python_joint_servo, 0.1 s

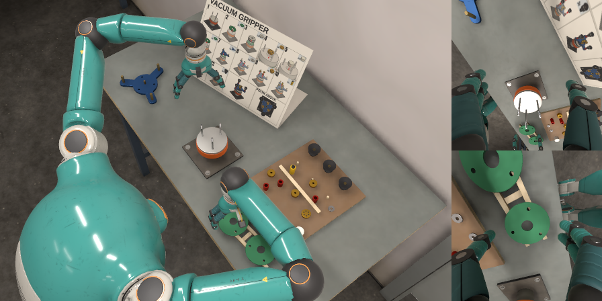R joints 120 57 -84 126 -80 80 105, 370 -77 53, 0 0 -100, -98 19 0, 106, tips 0 -62 146, 12 61 146, -12 61 146. L joints 127 89 -85 105 -69 96 26, 468 310 180, 1 0 -100, 95 -31 1, 126, tips 0 75 145, 12 -74 147, -12 -74 147. Torso joints 410. Base. Camera 104 -501 1284, 25 44 -86, 87 -50 0
right.servo_j([2.087, 1.000, -1.461, 2.204, -1.393, 1.393, 1.828])
right.gripper.move(0.106)
right.move_thumb(0.000, -0.062, 0.146)
right.move_index(0.012, 0.061, 0.146)
right.move_middle(-0.012, 0.061, 0.146)
left.servo_j([2.221, 1.555, -1.492, 1.832, -1.200, 1.671, 0.449])
left.gripper.move(0.126)
left.move_thumb(0.000, 0.075, 0.145)
left.move_index(0.012, -0.074, 0.147)
left.move_middle(-0.012, -0.074, 0.147)
torso.move(0.410)
base.move(0.000, 0.000, 0.000)

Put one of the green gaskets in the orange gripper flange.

right.servo_j([2.080, 0.997, -1.465, 2.206, -1.405, 1.388, 1.831])
left.servo_j([2.214, 1.622, -1.496, 1.867, -1.193, 1.678, 0.556])
